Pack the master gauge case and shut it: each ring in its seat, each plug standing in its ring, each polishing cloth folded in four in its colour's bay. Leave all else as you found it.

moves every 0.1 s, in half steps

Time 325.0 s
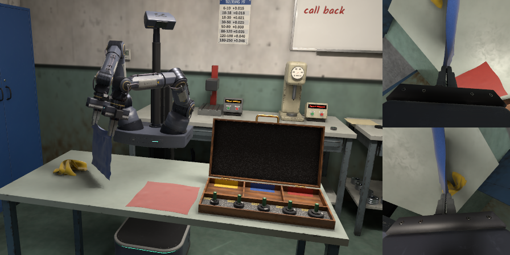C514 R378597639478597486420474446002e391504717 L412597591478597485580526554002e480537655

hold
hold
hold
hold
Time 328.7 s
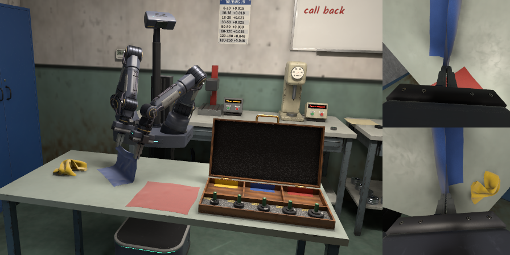C514 R404631656475595484421470447002e417510711 L438630609475595484579530554002e505534659

R532540523499500502500 L531540526
R533540527499500502500 L533542527499500502500
R535538527 L533540525
R535538527498498500500 L533540525497500503500
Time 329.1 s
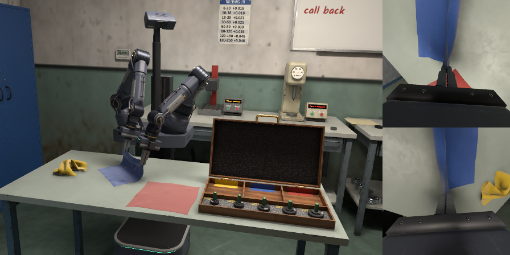C514 R412640661474595483421469447002e427515710 L445639614473595483579532553002e509534659

R532538523499500502500 L531540526
R533540525499500502500 L533540527
R532538523 L533538527498500500500
R532538523498500500500 L533538525499500502500
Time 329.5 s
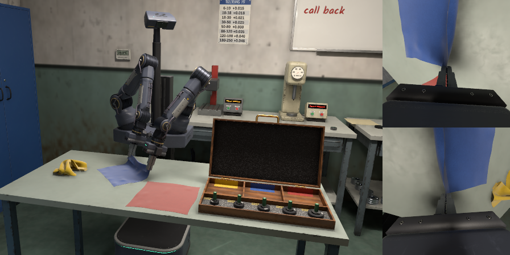C514 R419648666472594482422467447002e437522711 L452648619472594481578533553002e511535660

R530534522497500503500 L530534524499500502500
R527528520 L527528520499500502500
R523518517497500503500 L523518517497500505500
R516512515497500503500 L515510513497500505500
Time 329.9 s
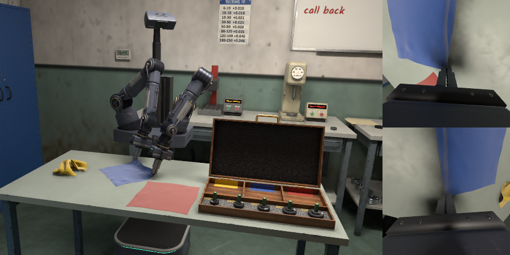C514 R424653669470593480423464448002e446528714 L457653622470593480577536552002e513536660

R509508512499500502516 L511506510497500503516
R503504505
hold
hold
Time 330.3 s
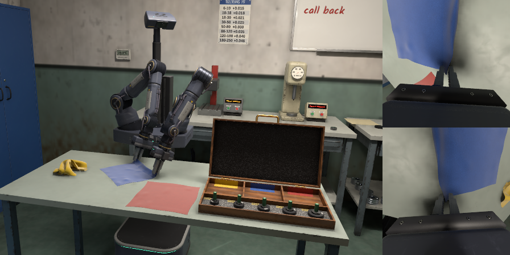C514 R425655670469593480423463448017e448529715 L458654623469593479577537552017e513535660

R499498502
hold
R501498504
R503496505 L503498505501500498500
R510496508503500495500 L511496510503500495500
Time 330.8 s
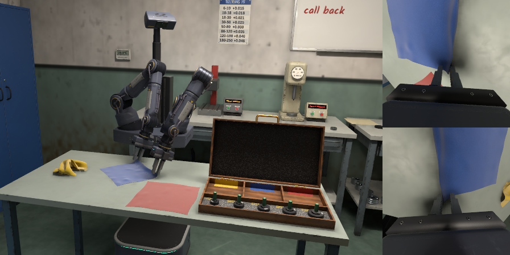C514 R426654671469593480423463448018e448529716 L458654623469593480577537552018e513535660

R515494513506500490500 L518494514506500492500
R516490515507500488505 L518490516507500488505
R513482513509500488500 L515482513509500486500
R508472508509500486506 L506472509509500486506
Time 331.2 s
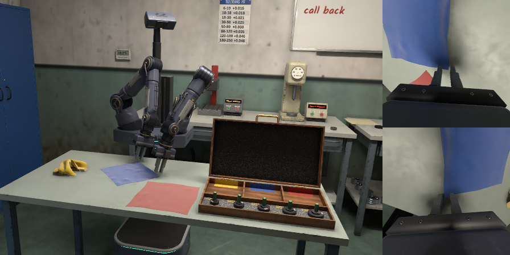C514 R429653673475595483421470447018e442524713 L462653625475595483579530553019e515533662

R499464502510500483500 L498464500511500485500
R489460498510500483511 L488460495510500483504
R477464489511500485500 L476464485510500483500
R467474483509500488505 L466472479509500486506
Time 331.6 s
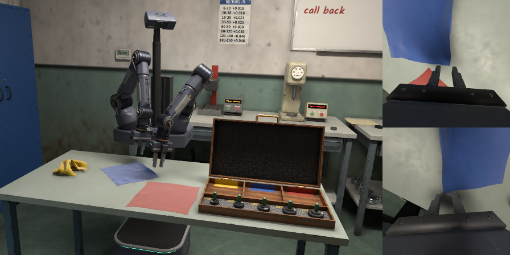C514 R427645672487599491418485445029e425516708 L461645624487599491582515555028e512531663

R455486476509500488500 L456486471509500488500
R448494471507500488505 L453496466508500490505
R445498468506500490500 L451498464506500490500
R446500470506500490503 L451498466506500490503
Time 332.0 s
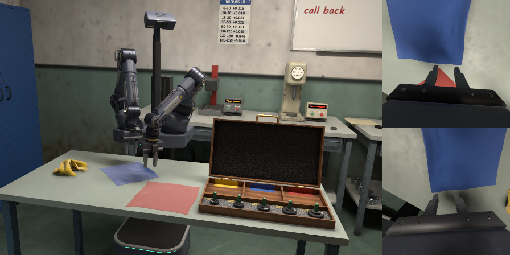C514 R419643667495600497417494444039e409514700 L453643618494600497583507556039e503536656

R456500478504500493500 L457498475504500491500
R467500483503500493500 L467500481503500493500
R486498491 L484500492
L495500497
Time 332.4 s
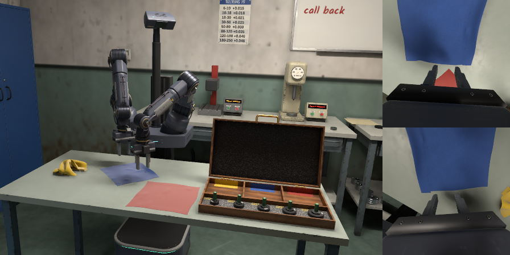C514 R410643662500600500417500444042e399515696 L445643613500600500583500556042e495540653

R500498502
hold
hold
hold
R498514500 L498512500
